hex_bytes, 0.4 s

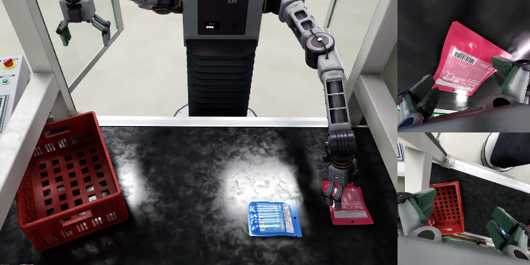R -347 627 954, 0 100 0, 100 0 -1, 112. L 498 1063 673, 24 94 -22, 70 -1 71, 112. Camera 1879, 0 74 67, 100 0 0

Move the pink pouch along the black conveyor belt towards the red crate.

8017FB8018008008000027E380B82A80A7FE7FA000
